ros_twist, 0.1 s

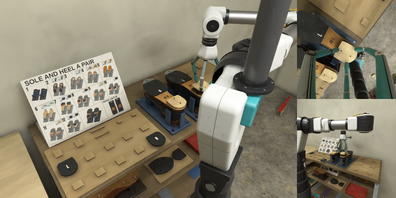R 223 -402 174, -1 -1 -100, -95 30 0, 60, tips 0 -35 198, 33 19 199, -32 19 199. Base. Camera -67 510 823, 42 -66 -62, -84 -54 0

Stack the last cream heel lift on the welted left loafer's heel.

twist: {linear: {x: -0.004, y: 0.000, z: -0.004}, angular: {x: 0.00, y: 0.00, z: 0.00}}
gripper: {position: 0.045}
thumb: {thumb_x: 0.000, thumb_y: 0.000, thumb_z: 0.000}
index: {index_x: 0.000, index_y: 0.000, index_z: 0.000}
middle: {middle_x: 0.000, middle_y: 0.000, middle_z: 0.000}
cmd_vel: {linear: {x: 0.000, y: 0.000}, angular: {z: 0.00}}
